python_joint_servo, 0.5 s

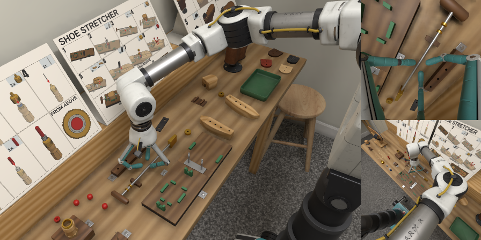R joints 74 10 -100 67 -101 72 -117, 534 64 11, 0 0 -100, 100 -6 0, 27, tips 0 -20 167, 17 10 167, -18 10 167. Torso joints 423. Base. Camera 125 551 835, 36 -62 -69, -87 -50 0
arm.servo_j([1.294, 0.182, -1.742, 1.165, -1.755, 1.263, -2.044])
arm.gripper.move(0.027)
arm.move_thumb(0.000, -0.020, 0.167)
arm.move_index(0.017, 0.010, 0.167)
arm.move_middle(-0.018, 0.010, 0.167)
torso.move(0.423)
base.move(0.000, 0.000, 0.000)

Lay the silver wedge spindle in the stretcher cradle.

arm.servo_j([1.262, 0.169, -1.751, 1.123, -1.767, 1.233, -2.056])
arm.gripper.move(0.028)
arm.move_thumb(0.000, -0.021, 0.167)
